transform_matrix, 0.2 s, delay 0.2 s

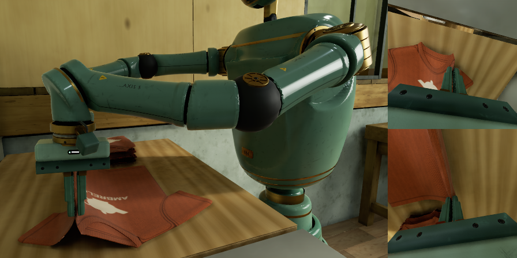R 644 -204 884, 7 0 -100, 100 0 7, 4. L 641 196 883, 6 1 -100, 100 0 6, 5. Base. Camera 623 689 1111, -38 -90 -19, -92 39 -1
right matrix: 0.005 0.998 0.065 0.644 1.000 -0.005 -0.002 -0.204 -0.002 0.065 -0.998 0.884; gripper: 0.004
left matrix: 0.004 0.998 0.058 0.641 1.000 -0.004 0.007 0.196 0.007 0.058 -0.998 0.883; gripper: 0.005
base: 0.000 0.000 0.000

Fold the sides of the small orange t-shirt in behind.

right matrix: 0.002 0.996 0.086 0.644 1.000 -0.002 -0.004 -0.205 -0.004 0.086 -0.996 0.916; gripper: 0.005
left matrix: 0.003 0.997 0.075 0.641 1.000 -0.003 0.011 0.196 0.012 0.075 -0.997 0.915
